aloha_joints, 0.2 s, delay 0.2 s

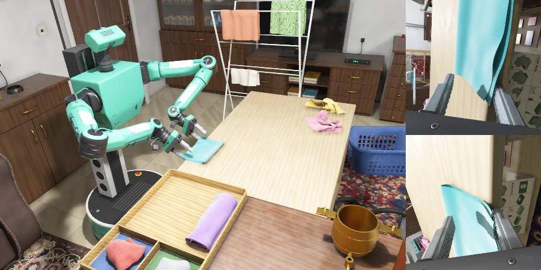R joints 92 38 -112 129 -157 73 8, 567 -96 807, 77 16 -62, -61 -12 -79, 52. L joints 95 30 -124 130 4 -82 26, 558 80 807, 90 -16 -40, -40 7 -91, 52. Torso joints 487. Base. Camera 1294 -1180 1668, -43 75 -51, 88 47 -7
[1.651, 0.524, -2.170, 2.271, 0.068, -1.439, 0.452, 0.47, 1.603, 0.661, -1.955, 2.244, -2.740, 1.265, 0.146, 0.47, 0.487, 0.000, 0.000, 0.000]

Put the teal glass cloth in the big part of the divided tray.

[1.661, 0.530, -2.164, 2.273, 0.080, -1.432, 0.444, 0.47, 1.614, 0.663, -1.947, 2.240, -2.721, 1.261, 0.136, 0.47, 0.487, 0.000, 0.000, 0.000]
